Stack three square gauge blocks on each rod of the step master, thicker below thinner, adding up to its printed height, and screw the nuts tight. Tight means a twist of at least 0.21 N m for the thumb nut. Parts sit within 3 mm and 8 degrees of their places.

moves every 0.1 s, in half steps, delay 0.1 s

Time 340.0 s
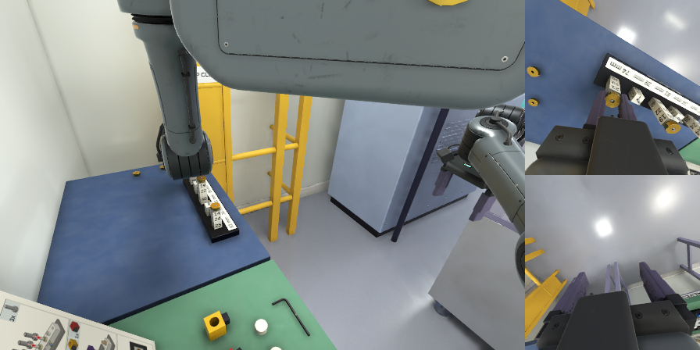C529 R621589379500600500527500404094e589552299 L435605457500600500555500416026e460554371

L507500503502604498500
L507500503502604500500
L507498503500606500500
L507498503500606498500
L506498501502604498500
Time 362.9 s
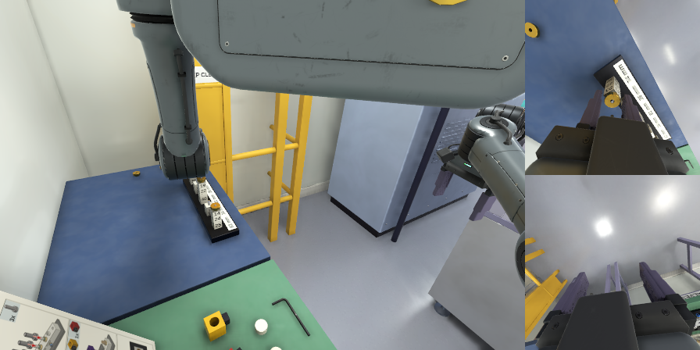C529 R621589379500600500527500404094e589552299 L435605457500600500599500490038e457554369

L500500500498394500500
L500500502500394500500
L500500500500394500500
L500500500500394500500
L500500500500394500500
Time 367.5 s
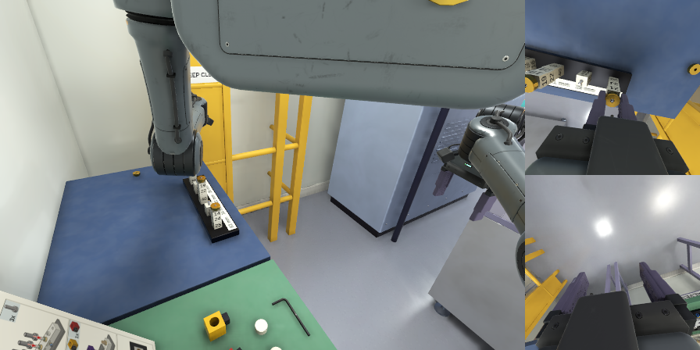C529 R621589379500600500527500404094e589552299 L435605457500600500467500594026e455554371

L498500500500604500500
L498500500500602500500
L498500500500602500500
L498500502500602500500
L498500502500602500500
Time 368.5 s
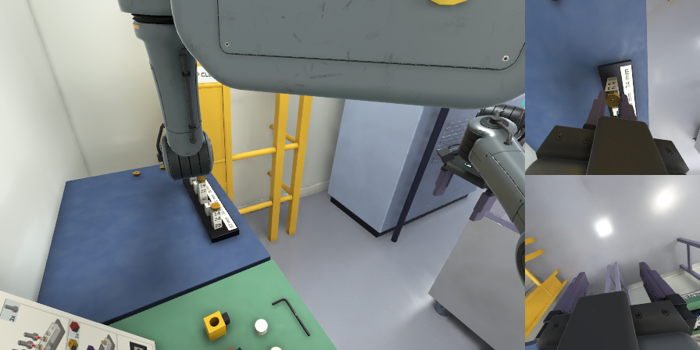C529 R621589379500600500527500404094e589552299 L435605457500600500600500490026e460554371

L498502502500602500500
L500502502500602500500
L500502502500602500500
L500502502500602500500
L500502502500602500500
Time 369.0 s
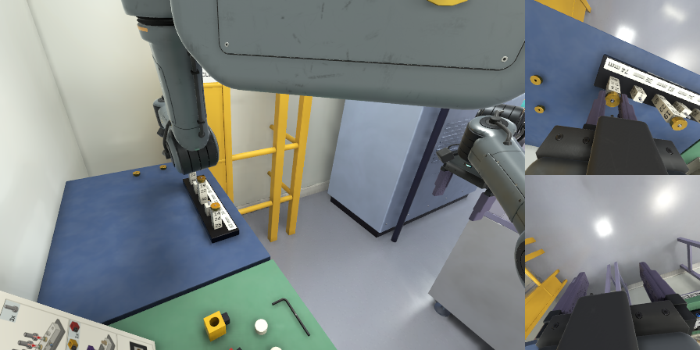C529 R621589379500600500527500404094e589552299 L435605457500600500546500411026e461553377

L500502502500604500500
L500502502500604500500
L500502502500602500500e498496513
L500502500500602500500e497498505
L500502500500604500500e496500501
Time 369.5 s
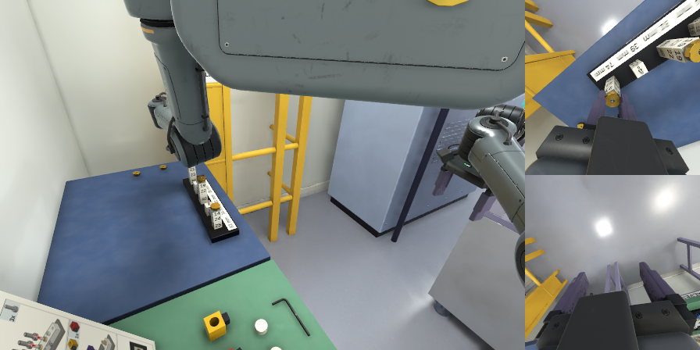C529 R621589379500600500527500404094e589552299 L435605457500600500450500413026e461551381

L500502500500604500500e497500496
L500502500500602500500e498502498
L500502500500586500500e498500498
L500502500500560500500
L500502498500536500500
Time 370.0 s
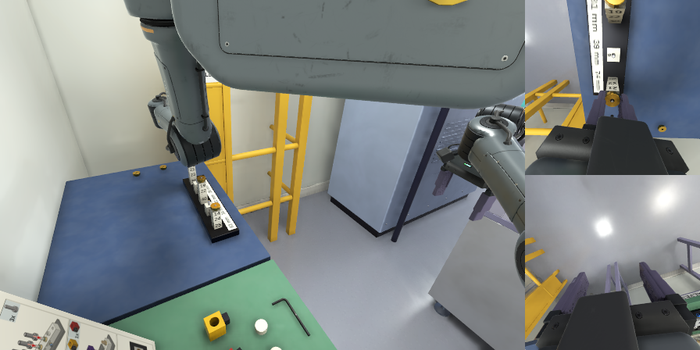C529 R621589379500600500527500404094e589552299 L435605457500600500403500477027e461551381

hold
hold
L500502498498504500515
hold
hold
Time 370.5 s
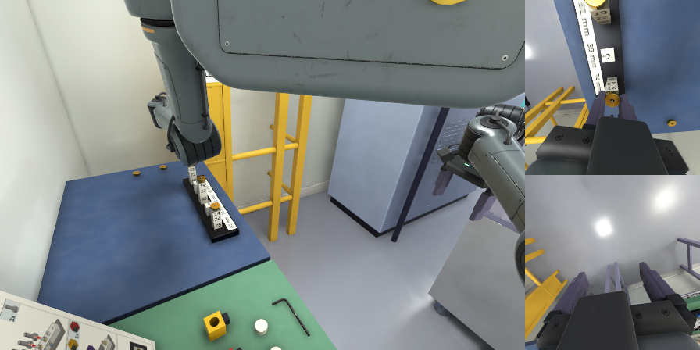C529 R621589380500600500527500404094e589552299 L435605457500600500401500483027e461551382

hold
hold
L500498502
hold
Le500504490
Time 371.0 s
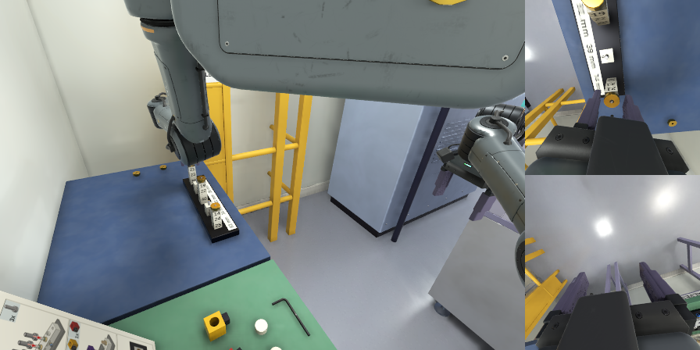C529 R621589379500600500527500404094e589552299 L435606457500600500401500484042e461551382

hold
Le499506482
hold
L500500500500496502500e499506482
L500500500500482502500
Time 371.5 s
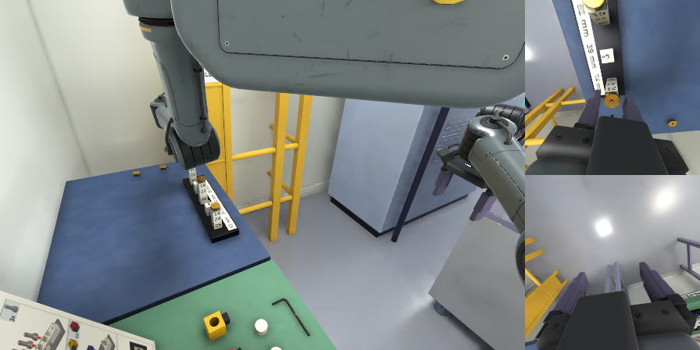C529 R621589379500600500527500404094e589552299 L435606457500600499401500483042e461552378

L500500500502462500500
L500500502502432500500
L500500500500408500500
L500500498500398500500
L500500500500396500500
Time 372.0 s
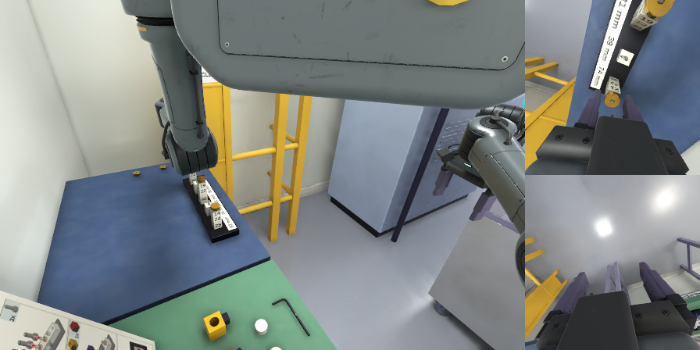C529 R621589379500600500527500404094e589552299 L435606457500600500435500424042e461553374

L500500500500396500500
L500500500500396502500
L500500500500396502500
L500500500500396500500
L500500502500396500500
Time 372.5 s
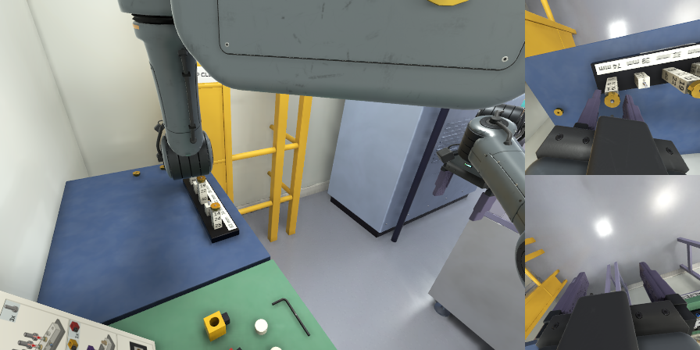C529 R621589379500600500527500404094e589552299 L435606457500600500531500405042e459554370

L500500500500396500500
L500500500500396500500
L500500500500404500500
L500500500500430500500
L500498500500456500500
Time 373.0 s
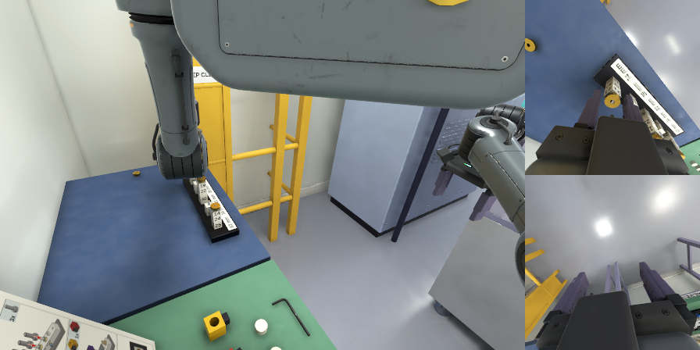C529 R621589379500600500527500404094e589552299 L435606457500600500594500465042e457554370

L500488500500480500500
L496476501500492500500
L487464505500486500500
L473460509500476500500
L452466515500470500500
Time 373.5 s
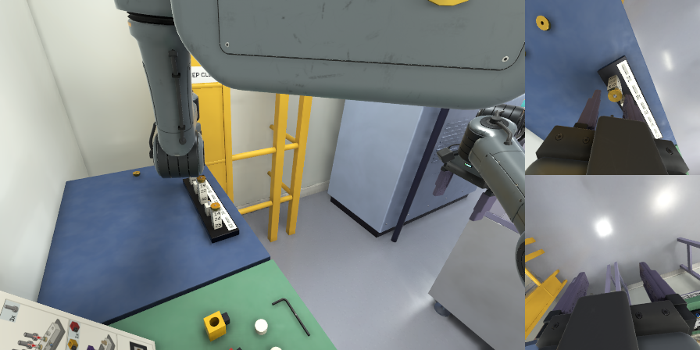C529 R621589379500600500527500404094e589552299 L432598458500600500599500484042e454554371

L435476520498466500500
L429486523498466500500e461482542
L427490524500466500500e463480542
L427494522500464500500
L427496522500464502500
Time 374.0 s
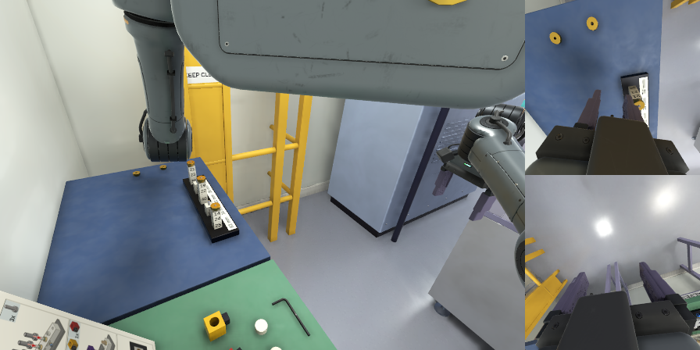C529 R621589379500600500527500404094e589552299 L412594464500600500598500518042e446549382

L429496523500466502500
L429494523500466500500
L427494524500466500500
L427496522500466502500
L427498522500464502500
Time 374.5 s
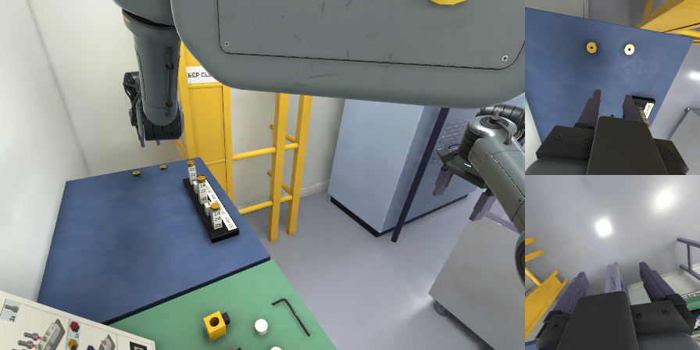C529 R621589379500600500527500404094e589552299 L392593471500600499587500550042e438541395

L429500523500464500500
L433502523502466500500
L441506519502466502500
L454512515500464502500
L469516510500468502500
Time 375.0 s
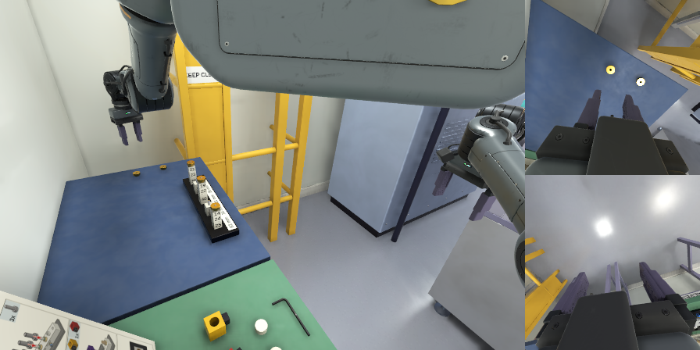C529 R621589379500600500527500404094e589552299 L375595476500600500565500576042e430527408

L485516505500482502500
L496514501
hold
L500502500
hold
hold
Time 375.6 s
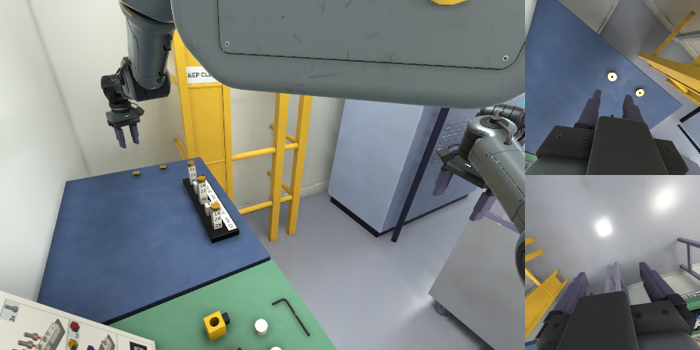C529 R621589379500600500527500404094e589552299 L373598477499600500558500581042e428524410

R500502500 L500502500
R500510500e500510500 L500510500e498508500
R500524500e500526500 L500524500e498524500
R500538500e500538500 L500538500e498536500
R500548500e496542501 L500548500e498538502
